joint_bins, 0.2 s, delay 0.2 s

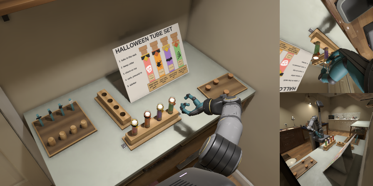R joints 113 15 47 109 50 75 101, 361 -285 196, 99 12 1, -5 49 -87, 11, tips 15 22 91, 15 56 91, 5 36 63. Torso joints 503. Base. Camera -69 240 960, 55 -39 -74, -58 -82 0

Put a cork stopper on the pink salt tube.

126 138 136 114 111 120 88 36 128 128 128 128 128 128 128 128 128 128 128 128 128
